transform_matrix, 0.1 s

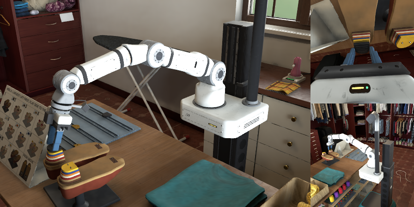R 874 -28 202, 34 -5 -94, 12 99 -1, 43. Base. Camera 1305 980 806, -61 -68 -41, -74 68 -2
matrix: -0.934 0.120 0.335 0.874 0.111 0.993 -0.045 -0.028 -0.338 -0.005 -0.941 0.202; gripper: 0.043
base: 0.000 0.000 0.000

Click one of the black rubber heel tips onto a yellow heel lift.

matrix: -0.934 0.121 0.335 0.874 0.112 0.993 -0.046 -0.028 -0.338 -0.005 -0.941 0.198; gripper: 0.033
